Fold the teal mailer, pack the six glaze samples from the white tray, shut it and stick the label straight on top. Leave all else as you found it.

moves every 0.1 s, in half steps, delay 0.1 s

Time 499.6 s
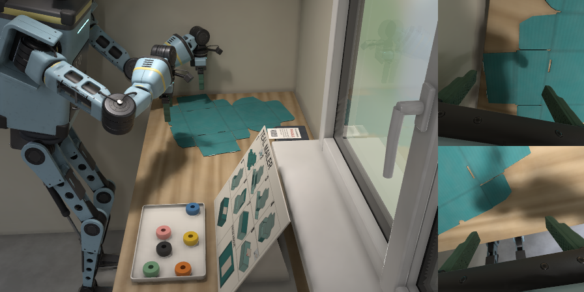C531 R452684620500600500504500400110e424649551 L477698724500600500504500400110e411670693

hold
B499499501
B498496503
B496492506
B494487508
B492483511
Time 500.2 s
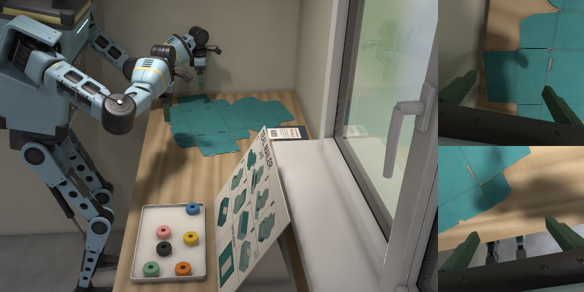C531 R451684620500600500504500400110e424649550 L476698723500600500505500400110e410670692

B491479514
B489475517
B487472519
B486470520
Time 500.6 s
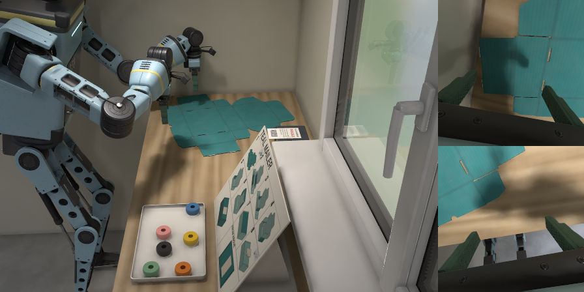C531 R449684615500600500508500400110e424649544 L469698719500600500509500400110e405670686

B486468522
B485465524
B484463525
B483462525
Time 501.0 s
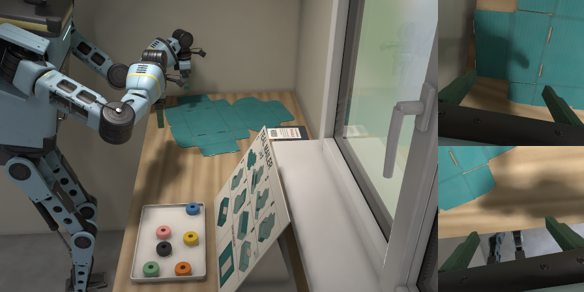C531 R445684608500600500515500401110e426649535 L459698713500600500515500401110e397670675

B482462526
B482462526
B483462526
B484462525
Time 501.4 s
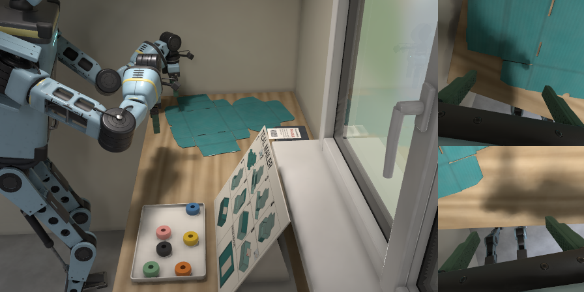C531 R441684598500600500523500403110e428649525 L447698704500600500523500403110e388670662

B484463525
B484466523
B485468522
B487470520
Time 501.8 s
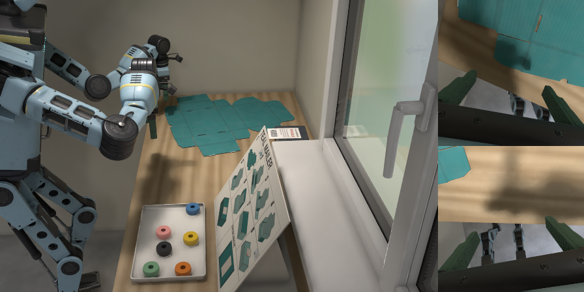C531 R439684589500600500530500405110e430649515 L436698695500600500530500405110e380670649

B488473518
B489477516
B491481514
B493484511
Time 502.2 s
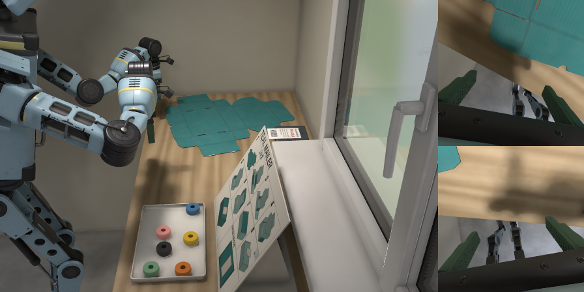C531 R437684582500600500535500406110e433649508 L429698688500600500535500406110e376670638

B495488508
B496492505
hold
hold
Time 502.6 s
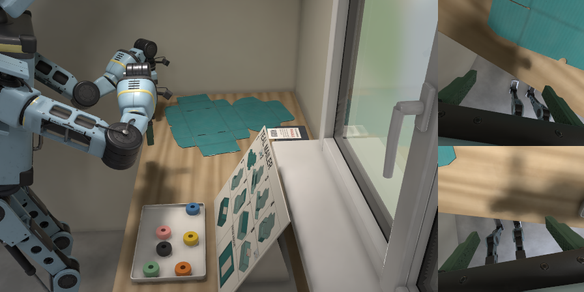C531 R437684579500600500538500407110e434649504 L426698685500600500538500407110e374670634

hold
hold
hold
hold
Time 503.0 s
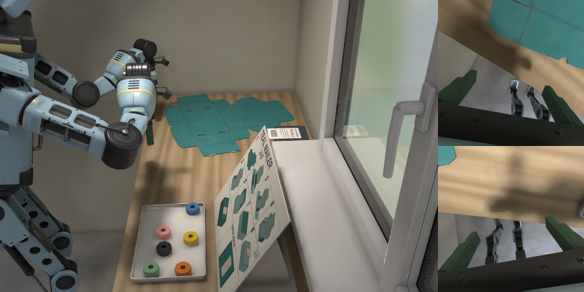C531 R437684579500600500538500407110e434649504 L425698685500600500538500407110e374670634

hold
hold
hold
L507494503502502499500
L518484509504504495500e502496513
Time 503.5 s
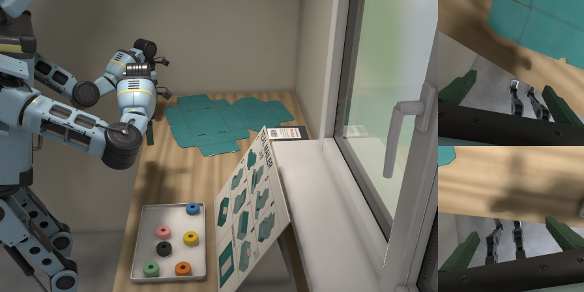C531 R437684579500600500538500407110e434649504 L425698685500600500538500407110e374670633

L532472515505506489500e503494525
L544462518507508485500e504490534
L556450522510512483500e508484543
L562440523512514482500e507480553
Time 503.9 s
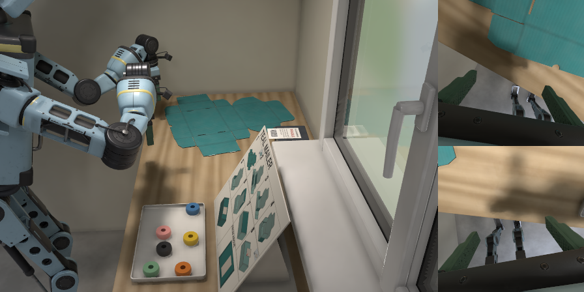C531 R437684579500600500538500407110e434649504 L432693687507600504534501406110e374668638

L563436522512516482500e506476559
L563432522512516482500e504470565
L560434520510516483500e501466572
L552440520507516485500e498462574
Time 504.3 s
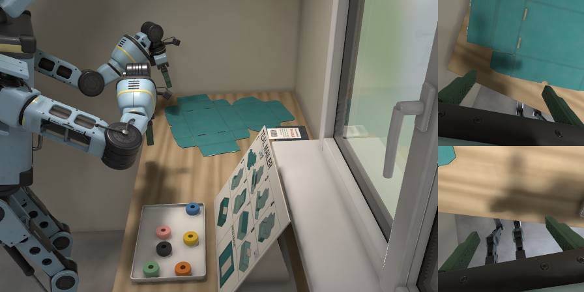C531 R437683579500600500538500407110e434649504 L445679692520597512524507403110e376663651

L542450522505516489500e494460577
L529458524505512494500e490456577
L516468530501508497500e483454575
L503476537497504499500e479450572
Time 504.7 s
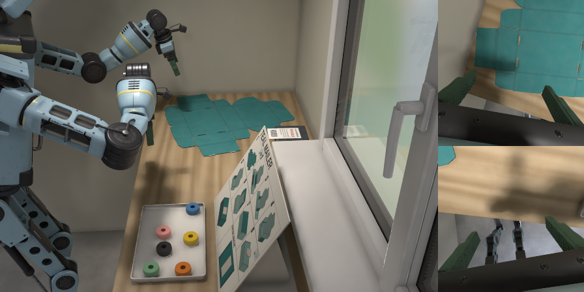C531 R437684579500600500538500407110e434649504 L454668697528595514514511402110e375654667

L492486542495500503500e476452567
L483492546493496505500e472454562
L474498547492492506500e471458556
L472498548491490504500e471462549
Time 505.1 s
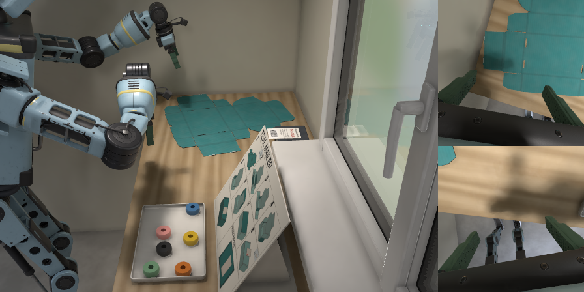C531 R437684579500600500538500407110e434649504 L453664705526596512514508401110e370643682

L468500546491490504500e473466542
L471500542491488504500e475472534
L475500534493490505500e479476526
L481502525495492503500e484484518
